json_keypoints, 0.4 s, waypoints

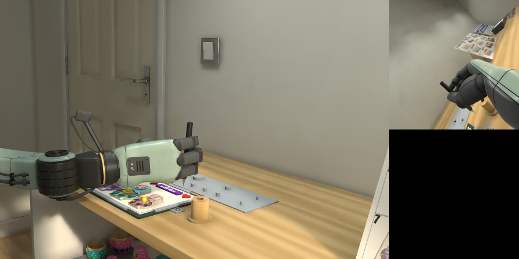R 331 -654 951, 100 -2 -1, -2 -100 9, 5, tips 20 43 148, 28 69 150, 5 66 149, -16 62 145. Camera -414 -1090 1140, 86 48 -18, 49 -87 3
{"arm": {"points": [211.3, -651.2, 951.8, 331.6, -641.3, 949.6, 331.0, -666.6, 952.0], "thumb": [20.5, 43.2, 148.0], "index": [27.8, 69.2, 149.6], "middle": [4.9, 66.1, 149.4], "ring": [-15.9, 62.2, 145.0]}}

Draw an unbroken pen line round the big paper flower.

{"arm": {"points": [232.5, -596.3, 942.4, 351.6, -578.4, 942.4, 352.9, -598.2, 944.7], "thumb": [21.5, 71.2, 136.7], "index": [26.8, 52.3, 142.6], "middle": [5.5, 59.1, 146.2], "ring": [-15.4, 58.8, 143.5]}}
